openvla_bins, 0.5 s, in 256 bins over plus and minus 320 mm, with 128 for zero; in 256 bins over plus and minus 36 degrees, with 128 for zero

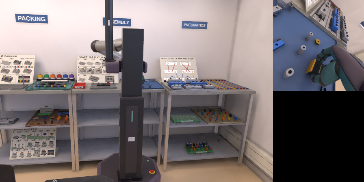R 25 -77 2022, -3 97 25, 100 0 8, 38, tips 15 20 124, 23 72 126, 7 72 126, -10 40 66, -22 39 60. Base. Camera 472, 3 -97 -25

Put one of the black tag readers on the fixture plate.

128 128 128 128 128 128 53 128 135 126 128 125 127 128 126 127 128 128 126 128 128 127 128 128 128
